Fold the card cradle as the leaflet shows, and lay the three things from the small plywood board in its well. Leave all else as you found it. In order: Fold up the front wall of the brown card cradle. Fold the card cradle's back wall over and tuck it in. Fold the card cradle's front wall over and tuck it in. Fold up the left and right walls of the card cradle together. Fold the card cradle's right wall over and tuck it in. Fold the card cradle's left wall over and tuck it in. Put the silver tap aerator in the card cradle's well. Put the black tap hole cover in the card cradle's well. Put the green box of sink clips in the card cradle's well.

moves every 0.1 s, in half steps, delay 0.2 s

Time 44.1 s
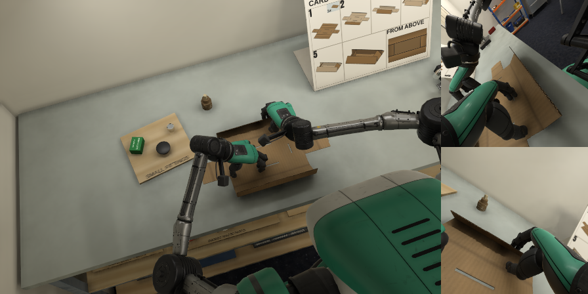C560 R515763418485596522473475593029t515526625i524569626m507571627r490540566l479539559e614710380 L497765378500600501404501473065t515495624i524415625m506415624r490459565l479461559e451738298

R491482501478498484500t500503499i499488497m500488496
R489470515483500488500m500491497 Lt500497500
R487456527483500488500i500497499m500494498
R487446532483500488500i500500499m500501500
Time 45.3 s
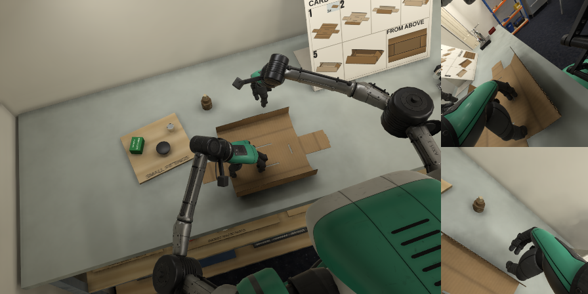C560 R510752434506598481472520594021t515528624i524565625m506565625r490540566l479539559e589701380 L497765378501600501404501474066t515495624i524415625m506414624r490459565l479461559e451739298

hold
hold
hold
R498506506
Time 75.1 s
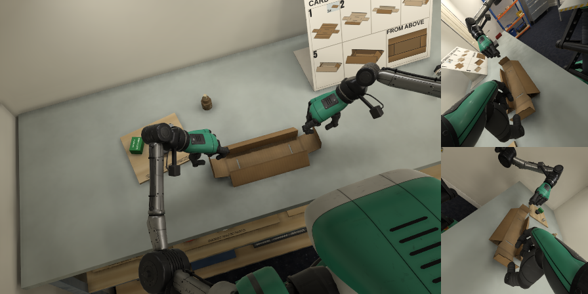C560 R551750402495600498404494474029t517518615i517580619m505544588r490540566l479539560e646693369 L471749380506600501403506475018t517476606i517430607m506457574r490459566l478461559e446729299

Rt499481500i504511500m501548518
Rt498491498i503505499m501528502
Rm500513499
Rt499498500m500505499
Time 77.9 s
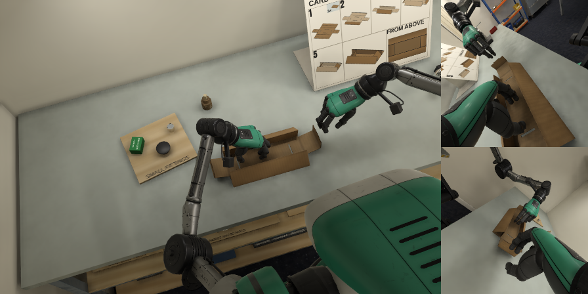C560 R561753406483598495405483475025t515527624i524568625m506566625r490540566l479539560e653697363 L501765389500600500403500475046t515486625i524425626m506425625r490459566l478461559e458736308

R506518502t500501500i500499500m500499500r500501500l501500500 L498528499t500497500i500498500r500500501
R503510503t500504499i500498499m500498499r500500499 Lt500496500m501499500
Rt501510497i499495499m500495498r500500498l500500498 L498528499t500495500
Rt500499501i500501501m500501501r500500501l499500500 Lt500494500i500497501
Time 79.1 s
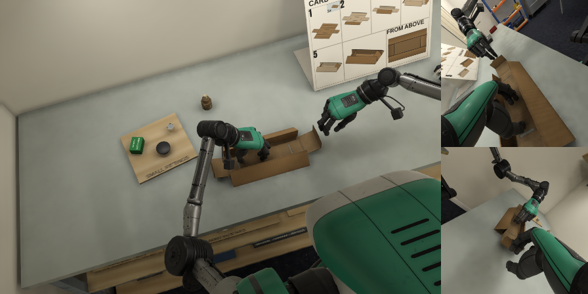C560 R562757406480598495405479476021t515529625i523565625m506565626r490540566l479539560e653699363 L501765389500600501403500475044t515486624i524426625m506428625r490460562l479460556e458737308

Lt500494500r500499498l500499499
R503508505499498504500 Li500500501
R508524507497500509500 Lr500499500l500500501
R508536507494500517500 Lt500492499i500501500
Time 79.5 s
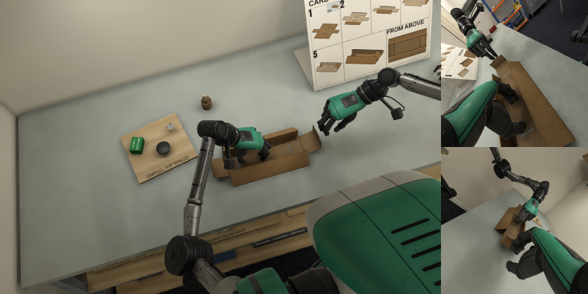C560 R562757406479598495406478475021t515529625i523565625m506565626r490540566l479539560e653699363 L501765389500600500403500475045t515486624i524426625m506426625r490459560l479459554e458737308

R497538503494500519500
R483528501494500517500e491508508 Lt500493499
R472514497e488500511 Lt500491499l501500499
R468496496e491500508 Lt500489499i500502500m500501500r499500499
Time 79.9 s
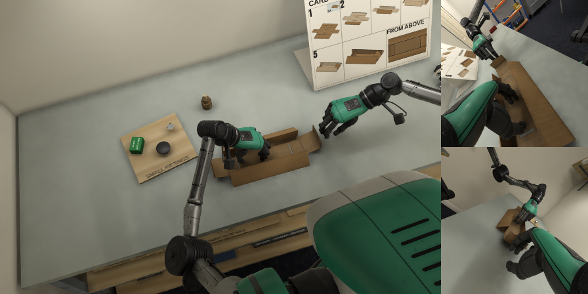C560 R561764406467594491409466477021t515529625i523565625m506565626r490540566l479539560e653702363 L501765389500600500403500475045t515486624i524426624m506426624r490458560l478460555e458737308

R465484492501500496500e491496508 Lr499499498l500499498
R463474492503500491500e488486511 Lt500489500m500502500r500499498
R459470490503500486500m501500500 Lr500499498l500499498
R455472489503500486500 Lr500499498
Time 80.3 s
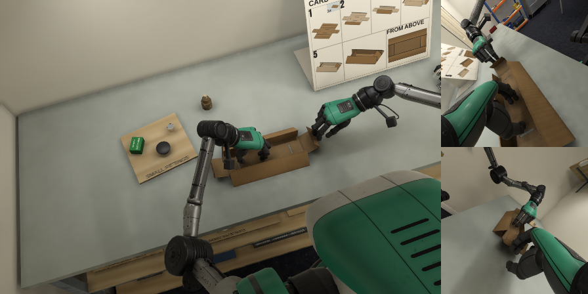C560 R554760405470595493408469476019t515529625i523563625m506562625r490540566l479539560e651701365 L501765389500600501403500475045t515486624i524426624m506428624r490458558l478459553e458737308

R451482488501500490500i501502501m501504501 Lt500490499m500499500
R449490487501498492500i501503501 Lt500492499i500501500
R448496487500500494500m500504501 Lt500493500i500501501m500498501r500501501l500501501
R447496489502500494500i500501500m500503501 Lt500494500i500500501r500501503l501501502
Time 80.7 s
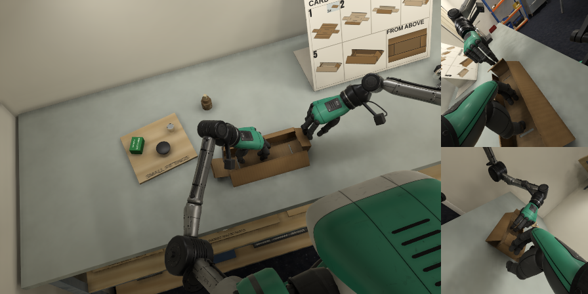C560 R545756402477597494406476475021t515529625i524565626m507565625r490540566l479539560e646698369 L501765389500600500403500475045t515486624i524425624m506427624r490457557l478459552e458737308

R451494490501500496500e471486518 Li500501501r500501503
R456496492503500492500m500499500e466482520 Ll501500502
R465504492504500480500e459468520 Lt500495500i500500501m501498500r500501502
R474512496507500473500e455470521 Li500499500l500501502
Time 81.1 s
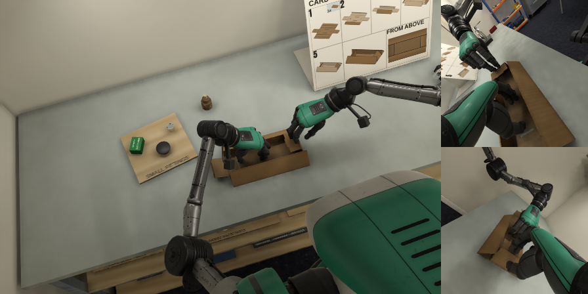C560 R537755400480598495405479475022t515529625i524565626m507566626r490540566l479539560e640695373 L501765389500600501403500475045t515486624i524426625m506427625r490458560l479460554e458737308

R487520502507500473500e461470514 Lt500496500m500498500r500501502
R496534501506500475500e461482514 Lr500500502l500501502
R493536502508500469500 Lt500494499i500500501
R488538498510500465500 Lt500490499i500502500m500502500r500500499l500499499
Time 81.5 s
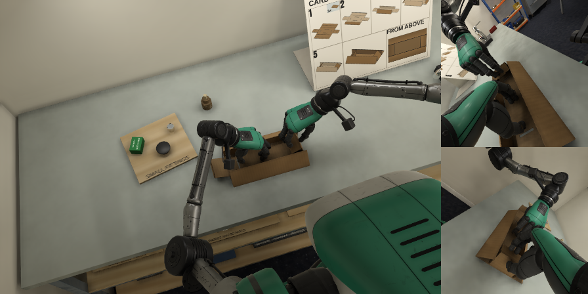C560 R534760399500600500403500475022t515529625i524565626m507565625r490540566l479539560e632690376 L501765389500600501403500475045t515486624i524426625m506426625r490459562l479461556e459736308

R481532500509500467500i500499500 Lt501488499i500502500m500502500r500500497l501499498
R482528498507500473500 Lt501489499l501499498
R487524500504500482500 Lt500491499r500500497l500499498
R499522502501500496500 Lt500493500i500502500m500499500r500499498l500500498
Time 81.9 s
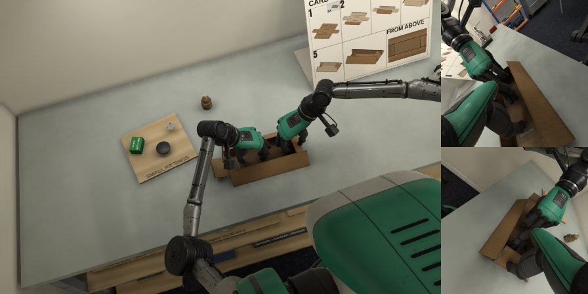C560 R532764399519598505405520475024t515526625i524565626m507565626r490540566l479539560e620686379 L501765389500600501403500475044t515485624i524425625m506427625r490459560l479460555e458737308

R513522506496500518500t501506499 Lt500494500i500501500l500500499
R524520510492500529500i500501500 Lt500495500m500498500r500499500
R530518512490500528500t501509498 Lr500500502l500500501
R526516511492500518500i499500500 Li500500501l500500502
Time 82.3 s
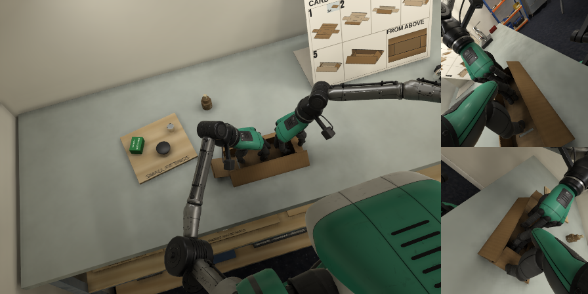C560 R533765399512599504404513476026t515525625i524566625m507565626r490540566l479539560e624688379 L501765389500600501403500475044t515485624i523425624m506427625r490458558l479460553e458737308

R516514508495500509500t501506499i499498500 Lt501494500i500501501
Rt500502500i499496499m499496499 Lt501493500m500501501
Rt500504499i499491498m499491497r500500498l500500498 Lm500501500l501500499
Rt501510497i499488497m499489496r500500497 Lr500500499
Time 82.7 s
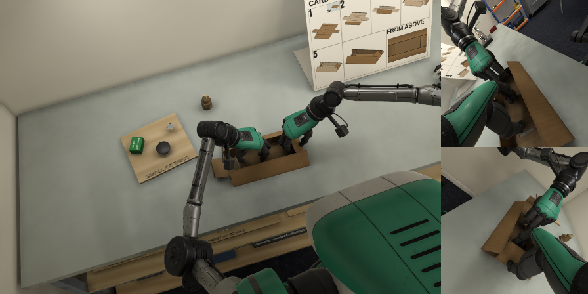C560 R535766400503600502403503475024t515531624i524570626m507570626r490540566l479539560e630692377 L501765389500600501403501475044t515484624i523425625m506426625r490458560l478460555e458737308

Rt502512497i499487497m500488496l501500497 L501502504500500500500t501495500i500501500m500499500
Rr500500497l501501497 Lm500499500r499500500l500500501
Rt501511497r500500497
Rt501512497i498489497r500500497l500500498 Lt500498500r500500501
Rr500500497l500500498
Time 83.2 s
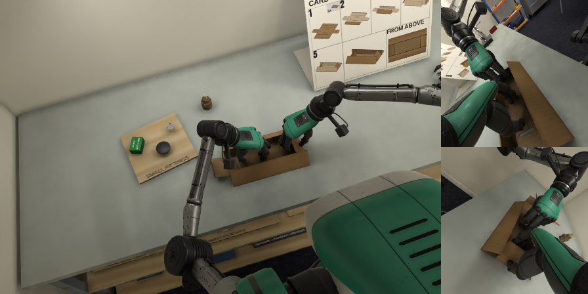C560 R535766400503600501403503475022t515531624i525568626m507568626r490540562l479540556e630692377 L501765390500600501403501475040t516480624i523426625m506426625r490459560l479460555e458737309

L499500502
Rr500501497l500501498
hold
hold
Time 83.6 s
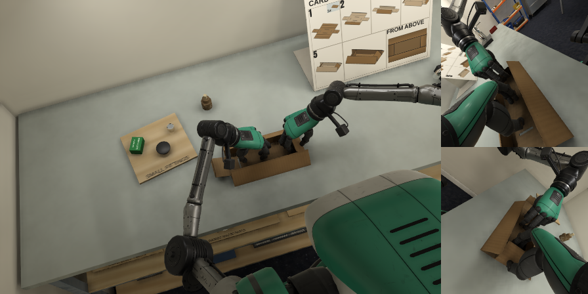C560 R536766400504600501403504475022t515530624i524568626m507568625r490540559l479540553e630692377 L501765390500600501403501475038t516479624i523426625m506426625r490459561l479460555e459737308

R500514500501500498500t501511497i499491498m499492497l500500499
R494516498500500494500t500505499i500496499m500497499 Lt500501500i500499500m500499500r500501501l500501501
R491518497502500488500t500501500i500501500m500501500l500500501 L498502499498500499500t500504500i500497500m500498500r500500502l500500502
R491518497503500486500t500501500i500503500m500502500r500500501l500500501 L495498496t499506500i500496500m500496500r500500502l500500502
